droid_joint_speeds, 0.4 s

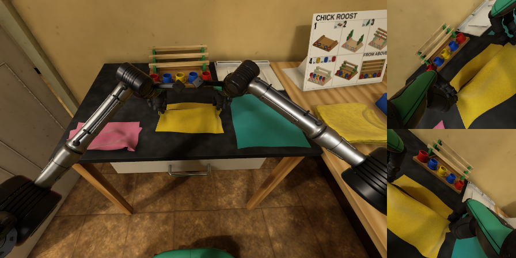R joints 55 33 -51 98 30 -77 46, 592 -116 861, 2 3 -100, 100 3 2, 0, tips 10 46 121, 22 51 126, 4 59 126, -13 48 122, -28 50 109. L joints 47 20 -39 94 22 -79 29, 597 81 857, 1 0 -100, -99 17 -1, 0, tips 17 -38 123, 21 -51 126, 4 -46 124, -12 -47 121, -28 -49 109. Torso joints 233. Base. Head -3 42. Camera 142 -4 1280, 64 -4 -76, -5 -100 1

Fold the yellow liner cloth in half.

[0.18, -0.06, 0.08, -0.04, 0.11, -0.17, -0.09, 1.00, 0.000, 0.000, 0.000, 0.000, 0.000, 0.000, 0.000, 0.000, 0.000, 0.000, 0.000, 0.000, 0.000, 0.000, 0.000, 0.20, -0.06, 0.06, -0.03, 0.08, -0.18, -0.06, 1.00, 0.000, 0.000, 0.000, 0.000, 0.000, 0.000, 0.000, 0.000, 0.000, 0.000, 0.000, 0.000, 0.000, 0.000, 0.000, 0.000, 0.000, 0.000, 0.000, 0.00, 0.00]
